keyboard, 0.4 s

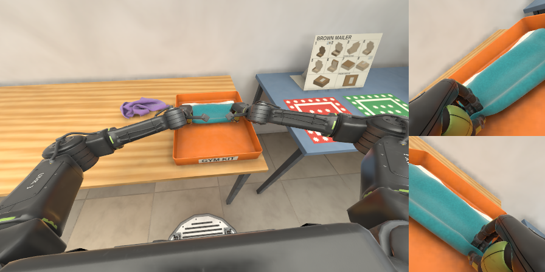R 145 494 494, -10 97 22, -16 -23 96, 4, tips 18 41 122, 20 60 124, 4 60 125, -13 57 122, -27 59 109. L -71 493 479, 6 97 24, -2 24 -97, 6, tips 18 -42 122, 21 -63 125, 4 -63 125, -12 -59 122, -28 -60 109. Base. Head -5 52. Camera 526, 0 79 61, 100 0 0

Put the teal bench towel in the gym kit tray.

R> d2 r3 s21 k3 x4 thumb 0 1 0 index 0 -1 0 middle 0 -1 0 ring 0 -1 0 little 0 -1 0 L> d2 r3 s21 k3 x6
